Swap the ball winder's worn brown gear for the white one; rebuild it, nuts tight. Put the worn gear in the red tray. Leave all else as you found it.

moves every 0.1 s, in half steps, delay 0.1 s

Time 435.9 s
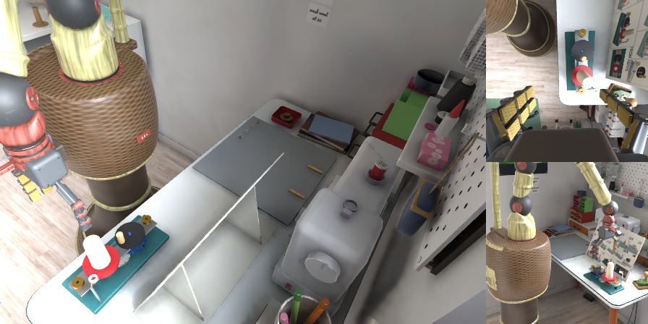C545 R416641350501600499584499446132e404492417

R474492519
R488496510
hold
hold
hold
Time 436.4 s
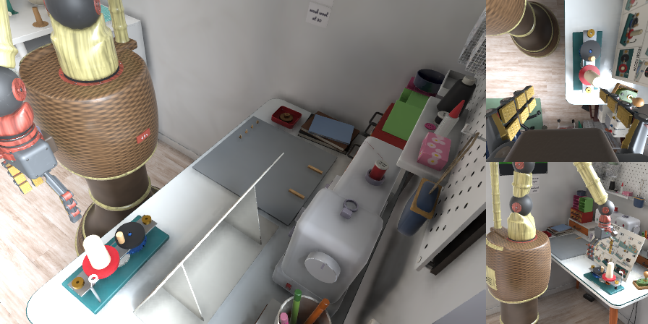C545 R412641352500600500584500446132e403491418

hold
hold
R497496503
hold
hold
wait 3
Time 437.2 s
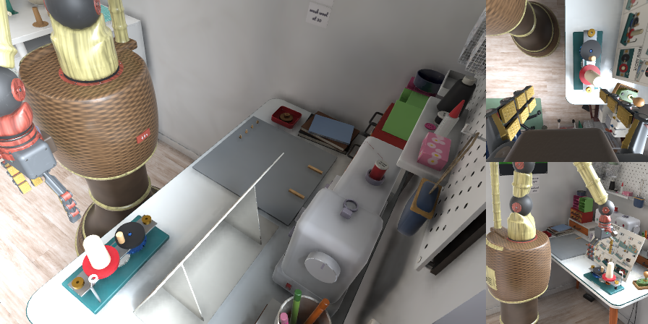C545 R412641352500600500584500446132e403491418

hold
hold
hold
hold
hold
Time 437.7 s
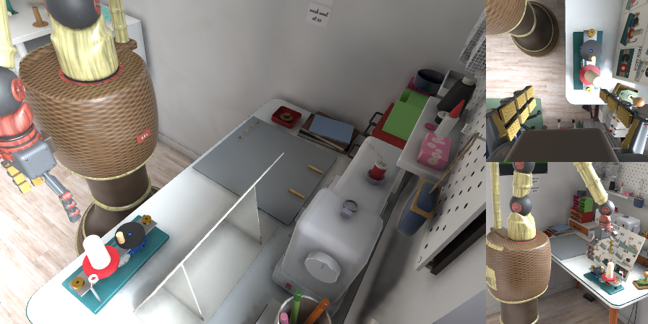C545 R412641352500600500584500446132e403491418

done
